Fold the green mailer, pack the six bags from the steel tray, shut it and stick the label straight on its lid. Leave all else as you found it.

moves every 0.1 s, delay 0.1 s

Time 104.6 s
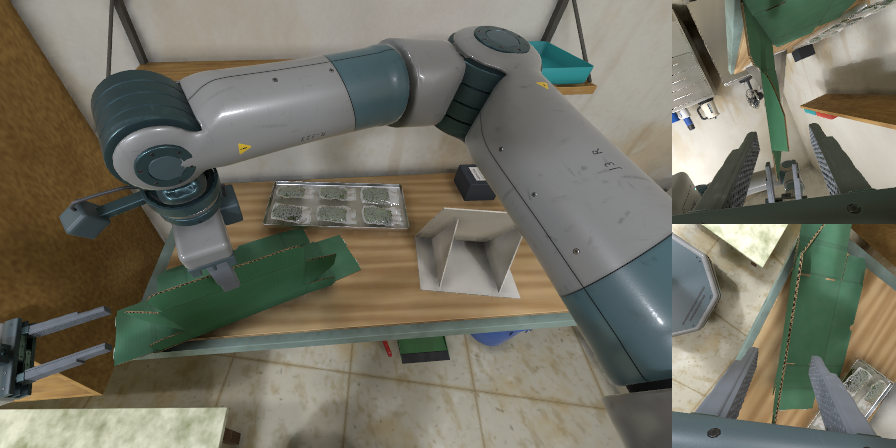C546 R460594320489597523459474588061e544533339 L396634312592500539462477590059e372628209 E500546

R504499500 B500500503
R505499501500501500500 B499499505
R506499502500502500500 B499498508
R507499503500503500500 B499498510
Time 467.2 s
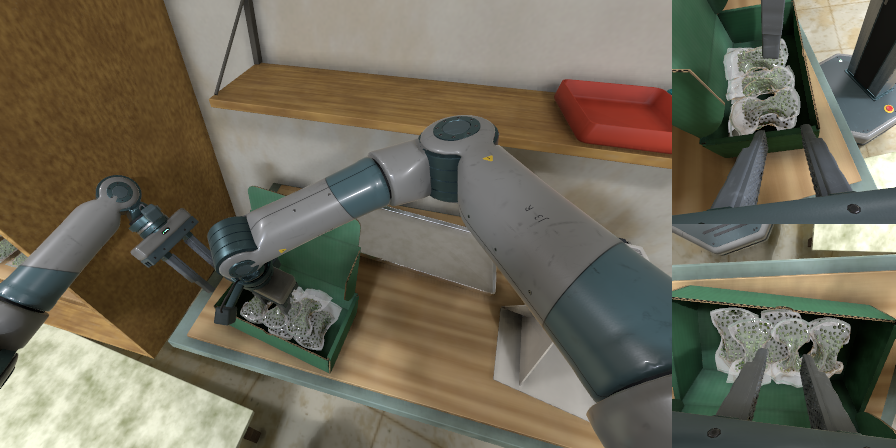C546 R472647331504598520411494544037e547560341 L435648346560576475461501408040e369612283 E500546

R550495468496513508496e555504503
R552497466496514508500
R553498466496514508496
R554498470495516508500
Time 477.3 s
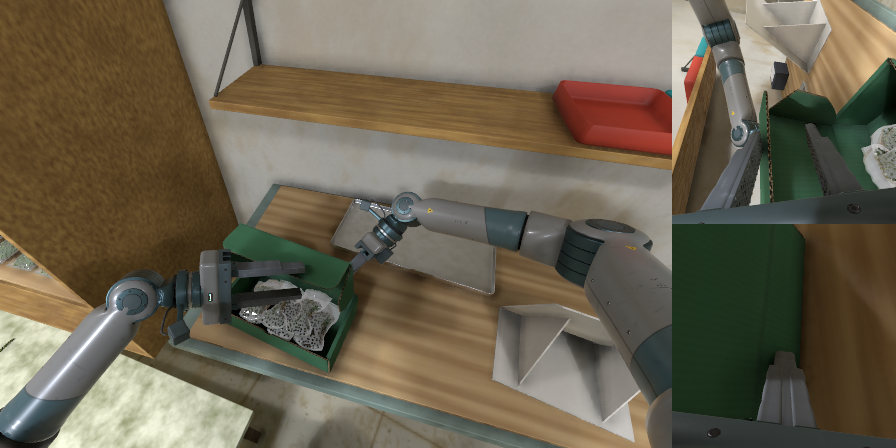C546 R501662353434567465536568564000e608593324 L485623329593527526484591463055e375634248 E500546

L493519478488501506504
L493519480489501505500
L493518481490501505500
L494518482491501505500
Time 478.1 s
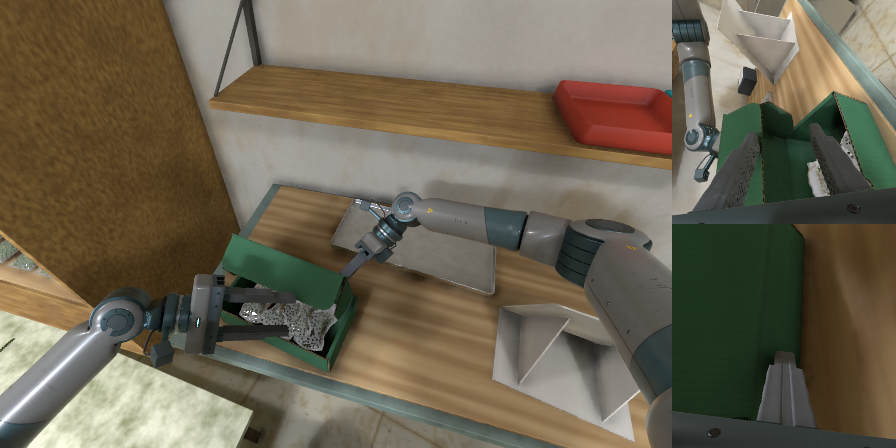C546 R501662353434567465536568564000e608593324 L481634318590539519476581446059e369629242 E500546

hold
hold
R501499499
hold
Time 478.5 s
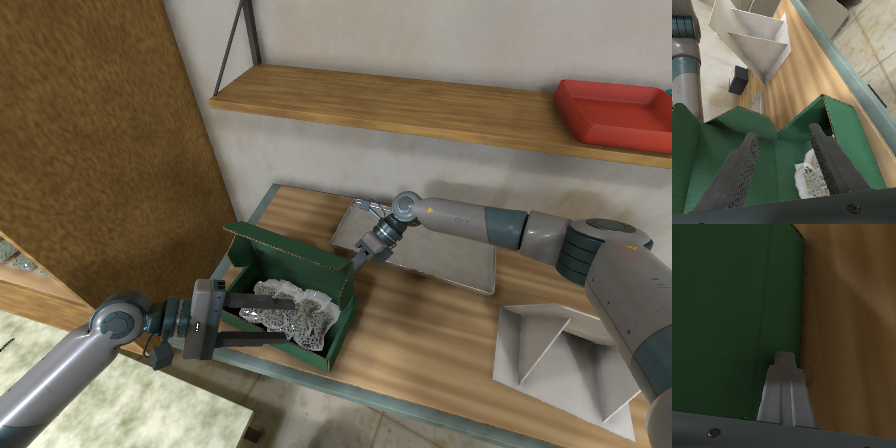C546 R501662353434567465536568564000e608593324 L480636317589542517475578443059e369629241 E500546

hold
L500493498497500502504
L498484496494499504503
L497469494489499506500
L497458492485499508500
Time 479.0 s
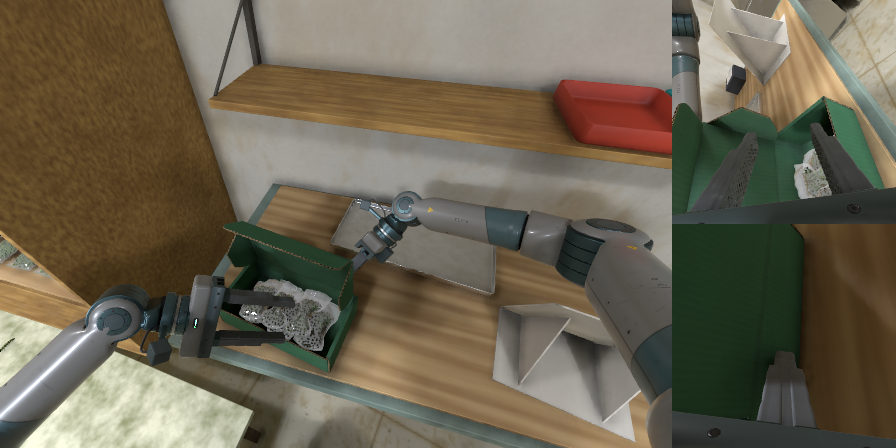C546 R501662353434567465536568564000e608593324 L479632316588546515472574438062e367627245 E500546

L499450494483499510500
L501448498482498511503
L505449506483498511500e511476580
L509450513485499510500e520475583
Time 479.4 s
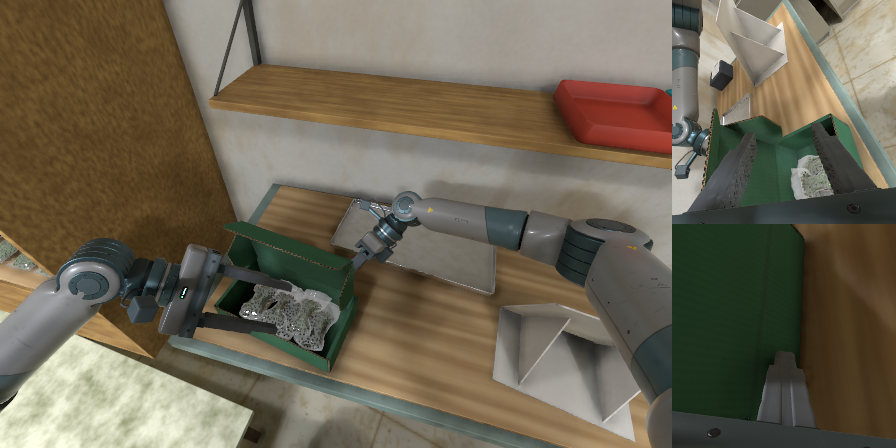C546 R501662353434567465536568564000e608593324 L479615315581558507466556424065e365618267 E500546

L511452520486499509500e526473583
L512453524487499509500
L515460530488499508500
L519469537489499508505
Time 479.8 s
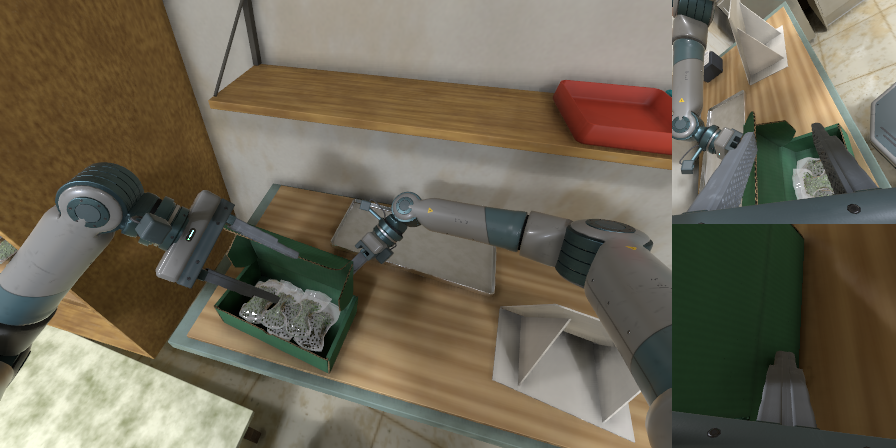C546 R501662353434567465536569564000e608593323 L483600323575566498462540416065e374608294 E500546

L521483542490499507500
L521493544492499506497
L519500540493499504500
L516503534495499503500
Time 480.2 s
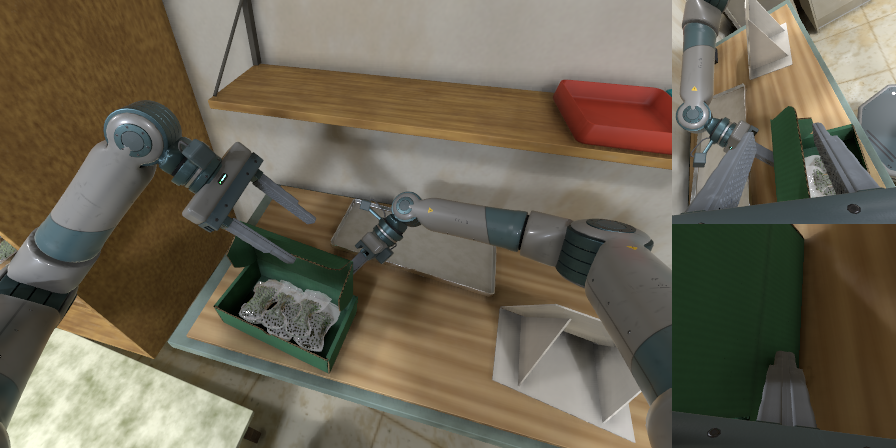C546 R501662352434567465536569564000e608593323 L489596337570571491460527412067e386601310 E500546

L512508525496499502500
L508512517498500502500
L505515508
L502513503
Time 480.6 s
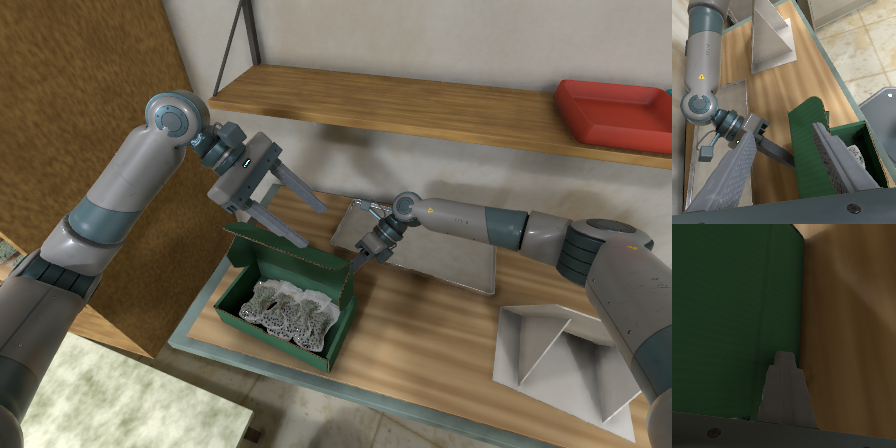C546 R501662352434567465536569564000e608593323 L493600345568572487460523411067e391601314 E500546

L500509500
L500504499500499500500
hold
hold
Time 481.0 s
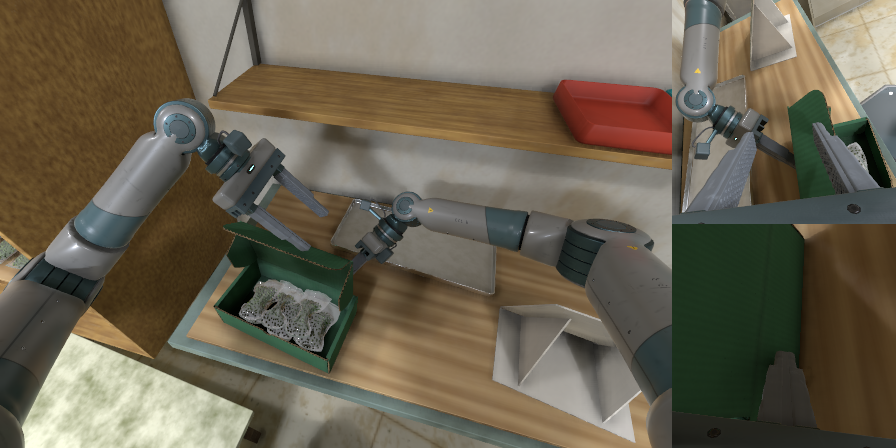C546 R501662352434567465536568564000e608593323 L493602345568572488460523411067e391603313 E500546

hold
L497505494
L495510489
L493513483
L492512481
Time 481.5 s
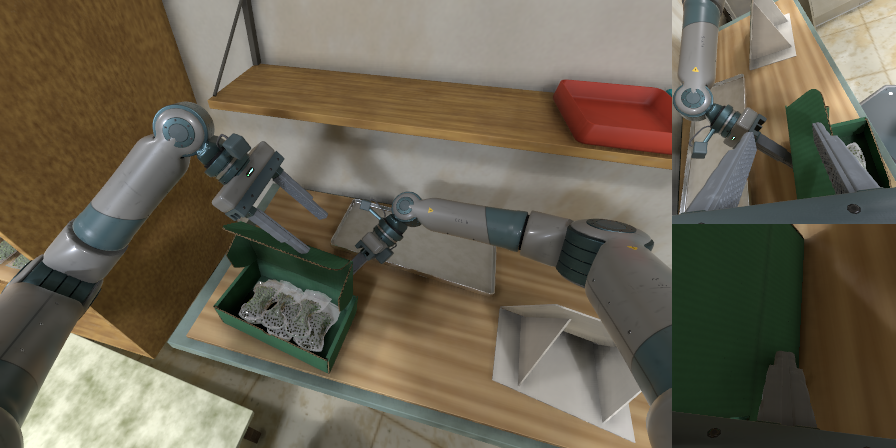C546 R501662352434567465536569564000e608593323 L492604343568572488460523411067e389604310 E500546

L492512481
L493512482
L493511484
L494511485
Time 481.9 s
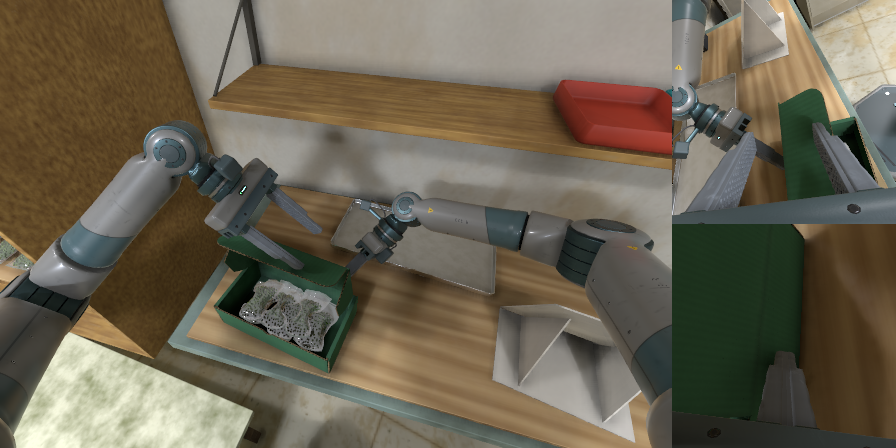C546 R501662352434567465536569564000e608593323 L489608337568572488461523411067e385607305 E500546

L495511486
L495511486
L495511486
L495511487
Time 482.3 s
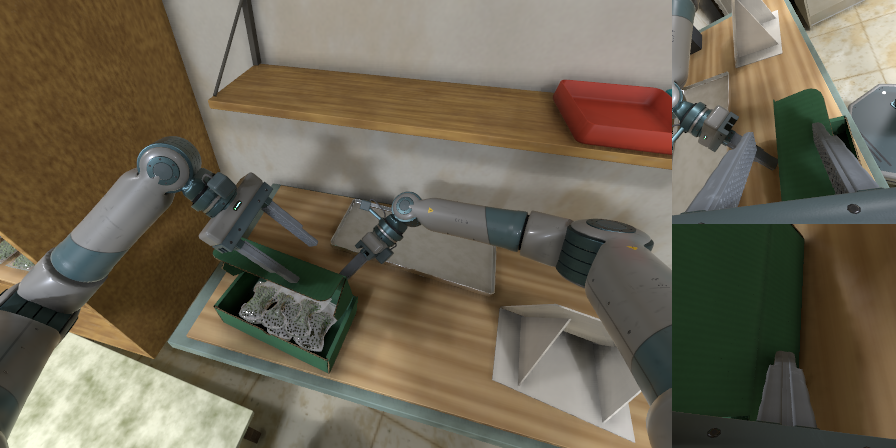C546 R501662352434567465536569564000e608593323 L488612334568572488461523411067e383609302 E500546

L497508491
hold
hold
hold
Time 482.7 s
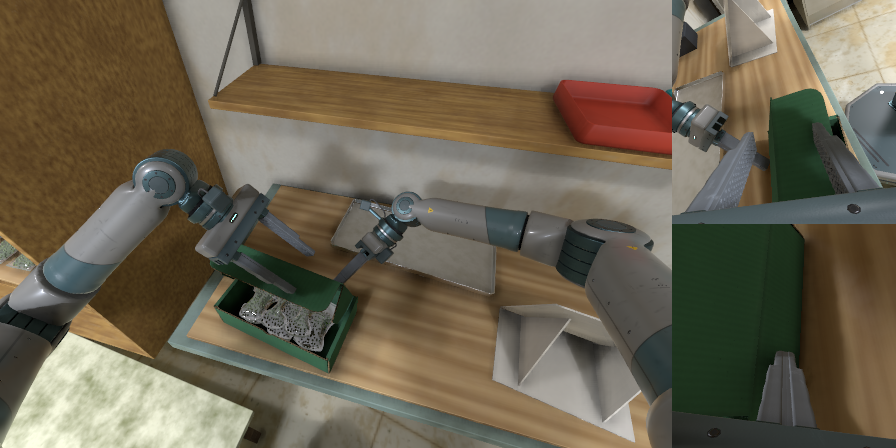C546 R501662352434567465536569564000e608593323 L486615331568572488461523411067e381611299 E500546

hold
L498505494e500506495
L496512489500500500495
L494519484
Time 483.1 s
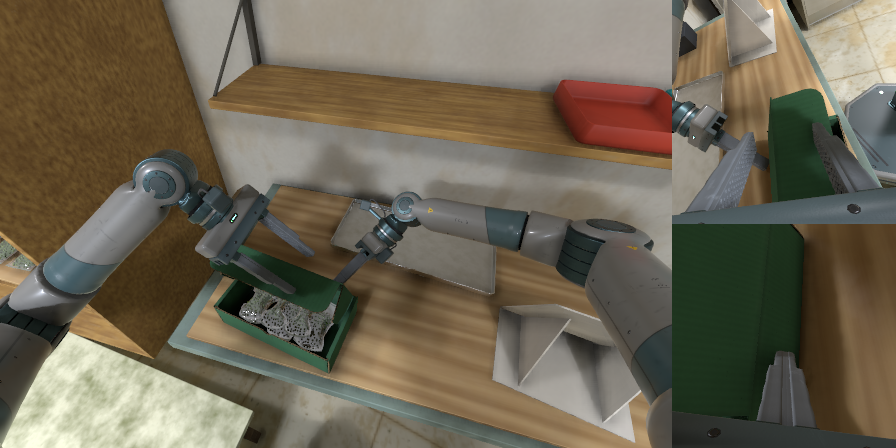C546 R501662352434567465536569564000e608593323 L486616330568572488460523411066e380612297 E500546

L493523483
L494523485501500500500
L496523488
L497521492502500500500
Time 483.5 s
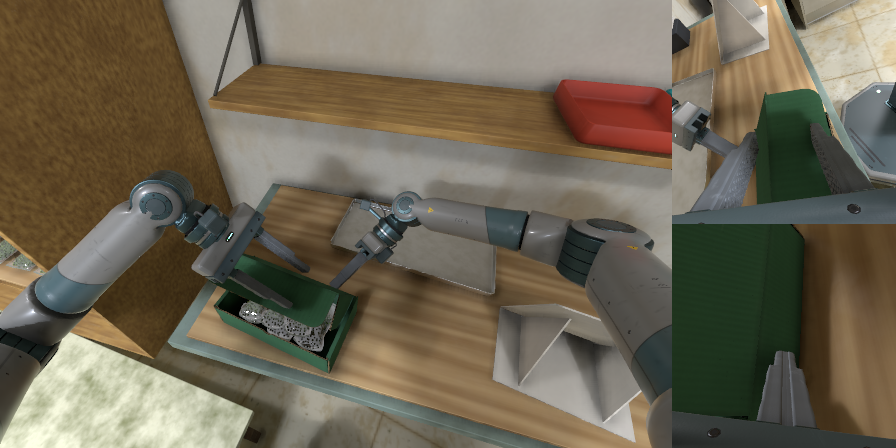C546 R501662353434567465536568564000e608593323 L484623325568572488461523411062e377615290 E500546

L498519493
L498518495503500499500
L499516497504500498500
L499515499506500498500
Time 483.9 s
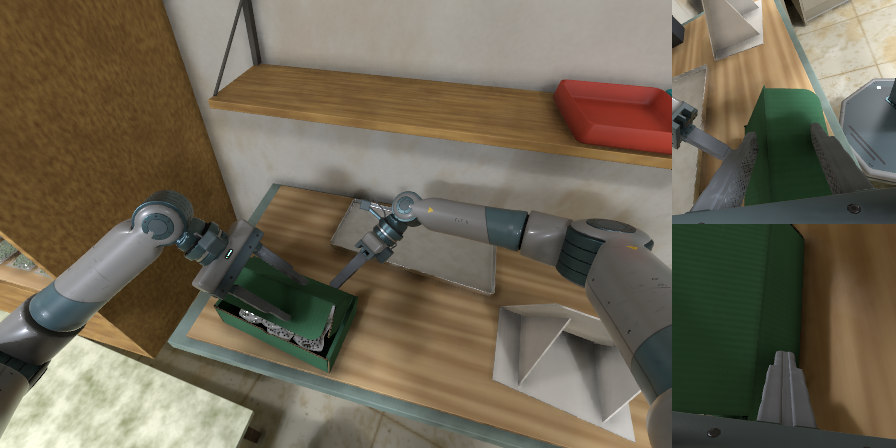C546 R501662353434567465536569564000e608593324 L483629323569572489461524411062e375617286 E500546

L500514500506500498500
L500510501
hold
hold
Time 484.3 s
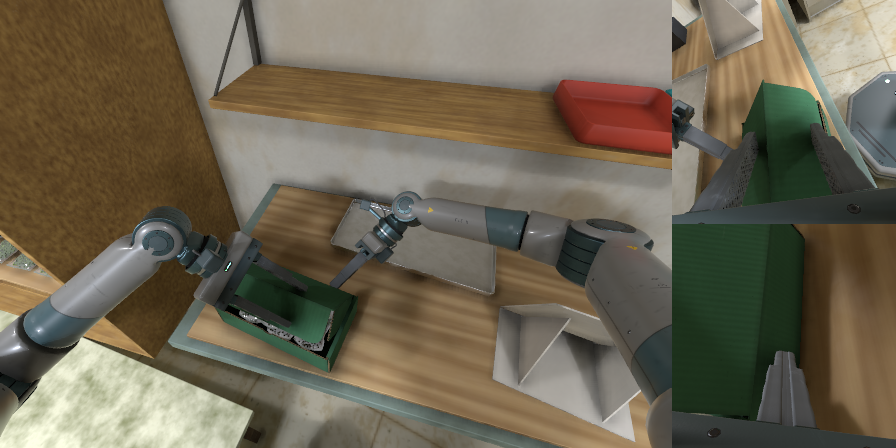C546 R501662353434567465536568564000e608593324 L483634323570571493461530413063e374620281 E500546

hold
hold
hold
L501500500501500500500
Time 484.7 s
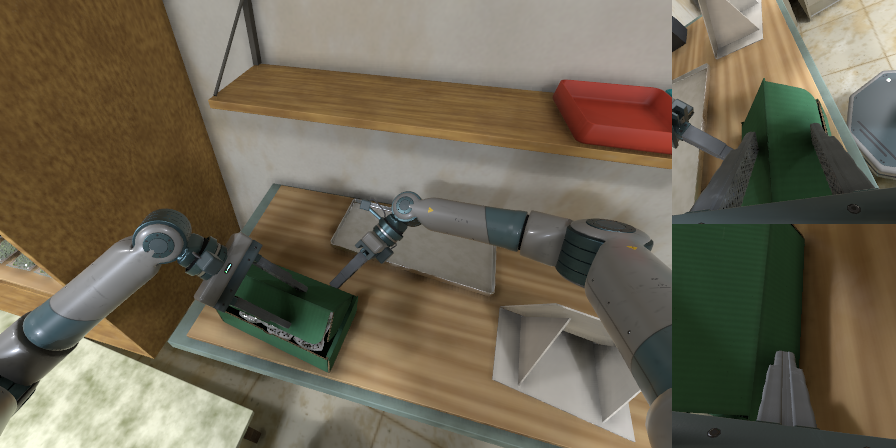C546 R501662353434567465536569564000e608593324 L483634323570571493461530413063e374620280 E500546

hold
hold
L501504501502500499500
L501507501503500499500
L502511502504500498500
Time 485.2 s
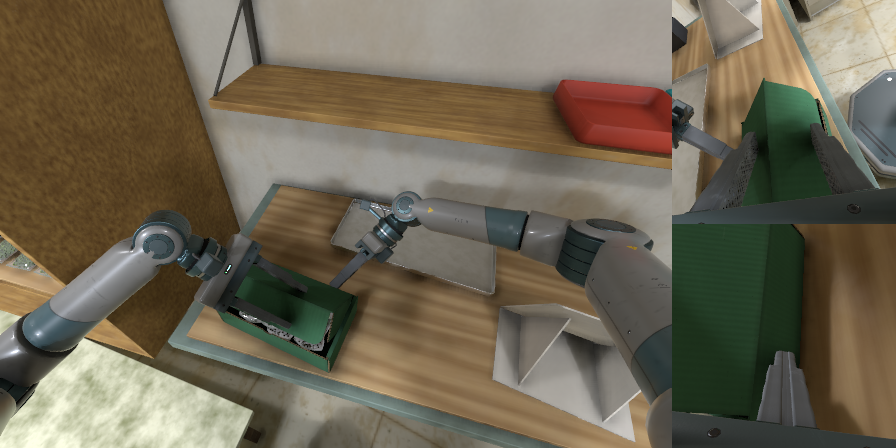C546 R501662353434567465536568564000e608593324 L483635323571570494461532414063e373620279 E500546

L502511502505500498500
L502511502505499498500
L501511502506499498500
L501511500505499498500
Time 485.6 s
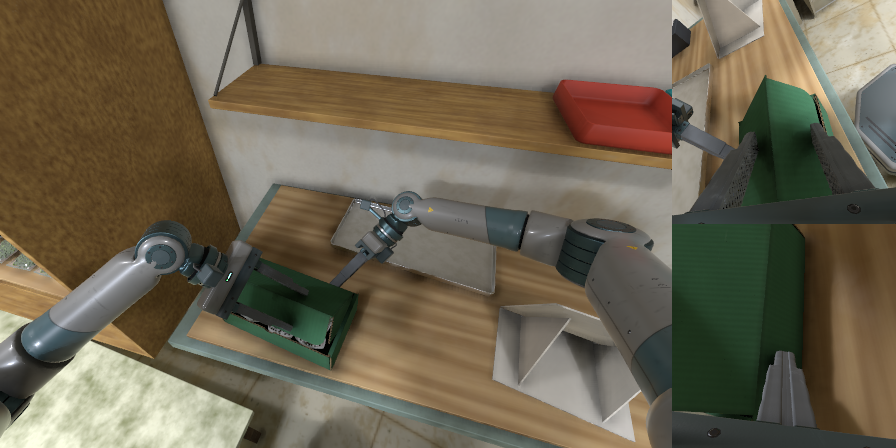C546 R501662353434567465536568564000e608593324 L483639324573569497462537415063e373622275 E500546

L501510500
L501506500503500499500
hold
hold
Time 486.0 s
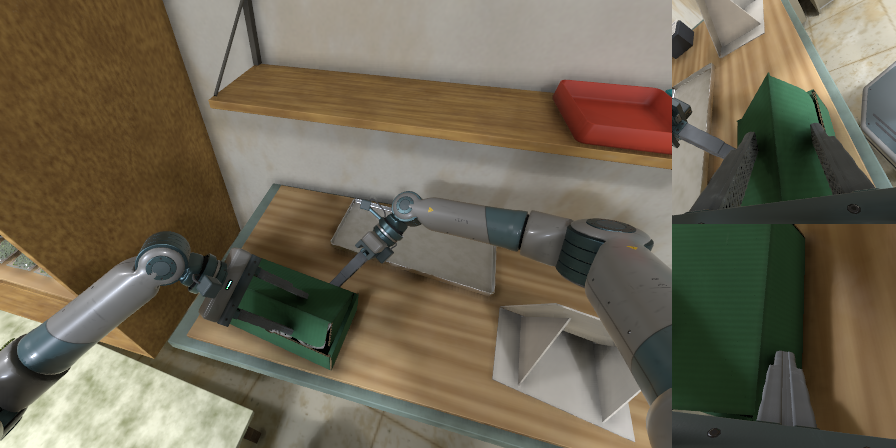C546 R501662353434567465536568564000e608593324 L483641323574568500462540417063e372623273 E500546

hold
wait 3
L501500501501499500494
L502501502
L503501504
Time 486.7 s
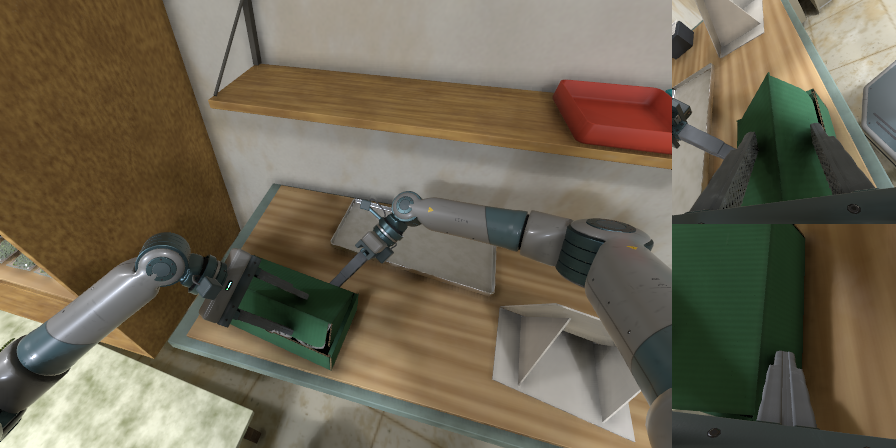C546 R501662353434567465536568564000e608593324 L483641323573568500462541417063e372623272 E500546

L503501504500500500490
L502501503500500500504
hold
hold
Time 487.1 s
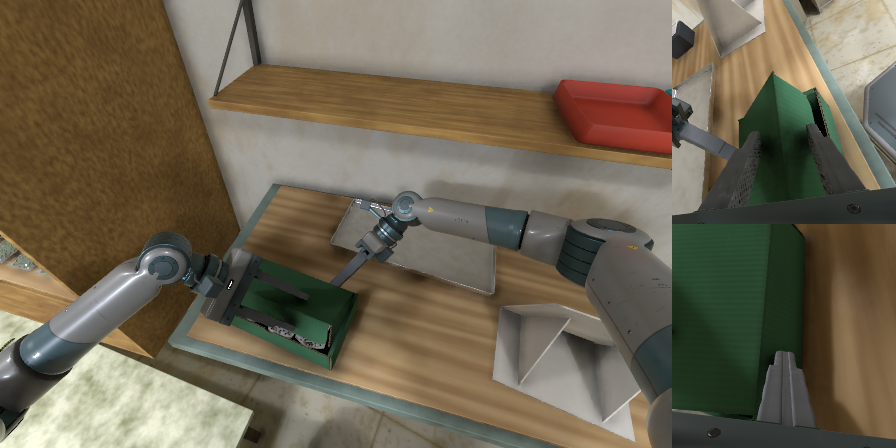C546 R501662353434567465536568564000e608593324 L483642324574568500462541417057e372623273 E500546

hold
L501499501
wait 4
L501502501
L501505501
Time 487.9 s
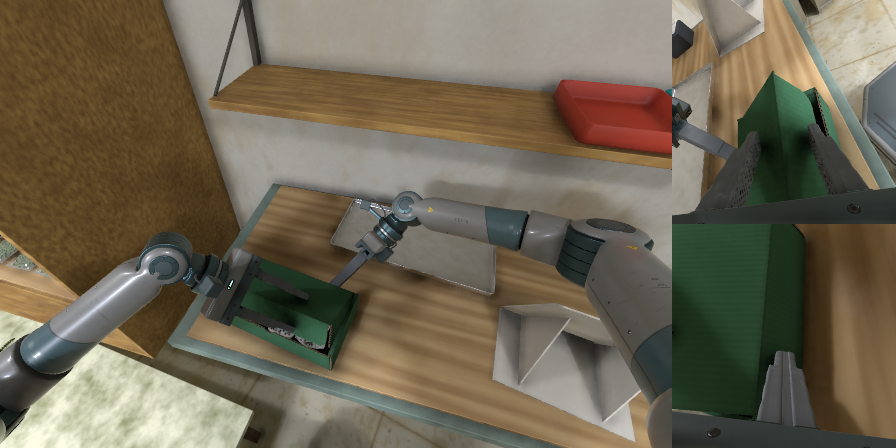C546 R501662353434567465536568564000e608593324 L483642324573568500462540417057e373623273 E500546

L501507501
L501507501e505506496
L501508501
L502508501
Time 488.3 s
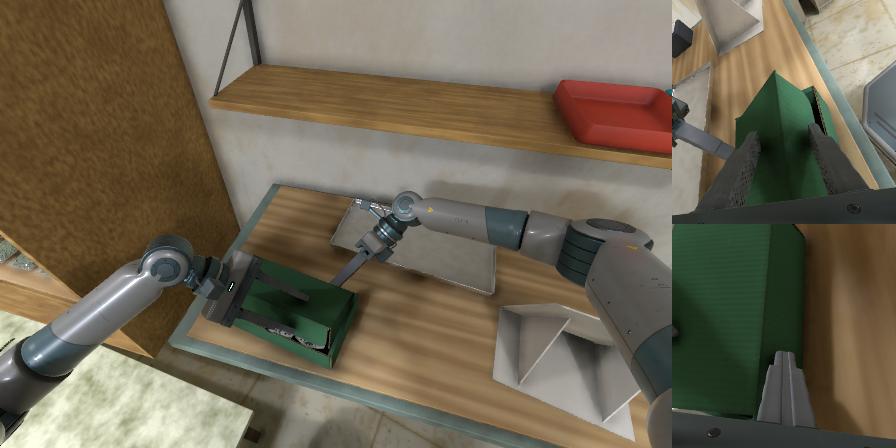C546 R501662353434567465536568564000e608593324 L483643324574568500462541417057e373624272 E500546

L502509501
L501509501
hold
hold
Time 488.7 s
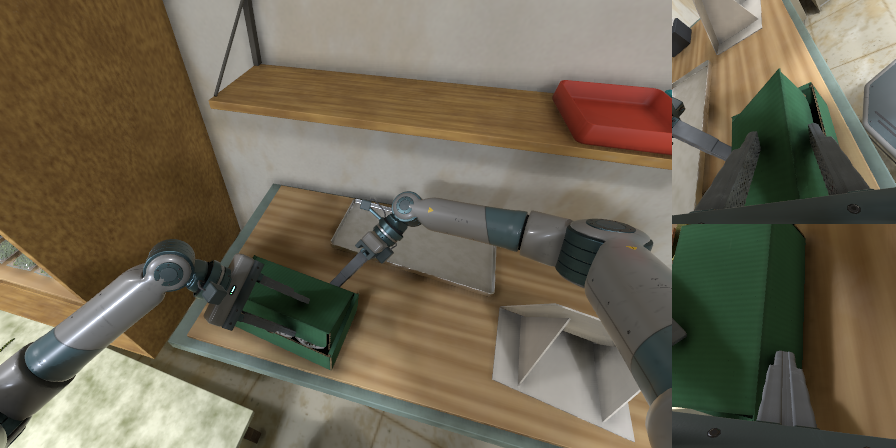C546 R501662353434567465536569564000e608593324 L483646324574567500462541417058e373626270 E500546

hold
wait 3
L500502499
L499504496500499501510
L498506493
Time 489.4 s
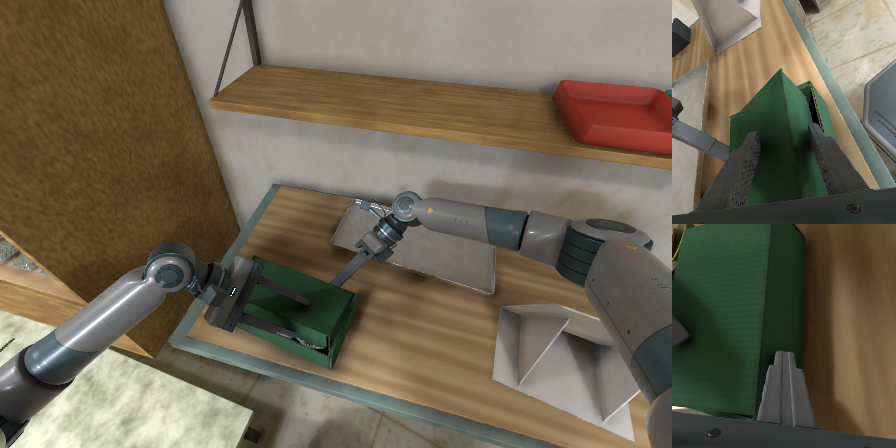C546 R501662353434567465536568564000e608593324 L483647324574567500462541417058e373626269 E500546

L497506492500499500511
L497507491500500500500
L497508490499500500511
L497509491
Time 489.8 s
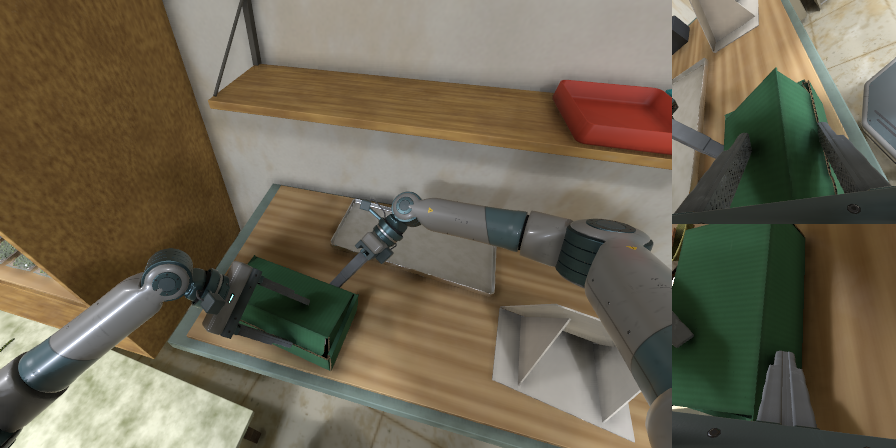C546 R501662353434567465536569564000e608593323 L482649322574567501463542417079e372626266 E500546

L497511493
L498512495
L499511496
L500510497
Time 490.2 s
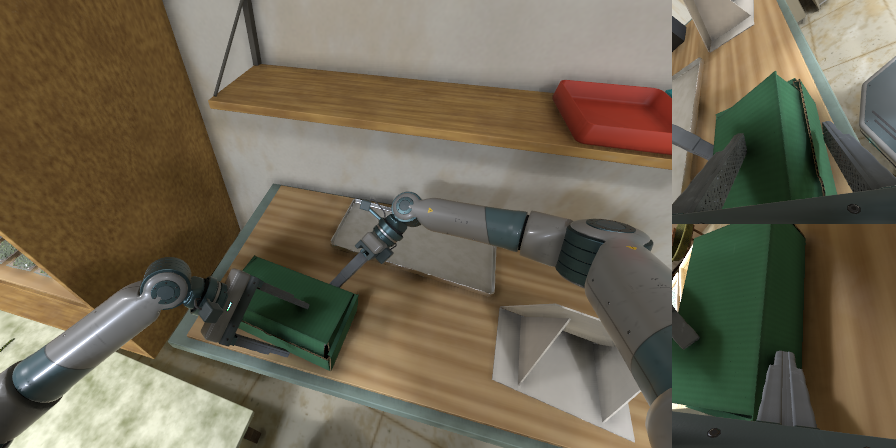C546 R501662353434567465536568564000e608593324 L481653320574567501463541417090e371626263 E500546

L500510497
L500509498
L500508498
L500506499
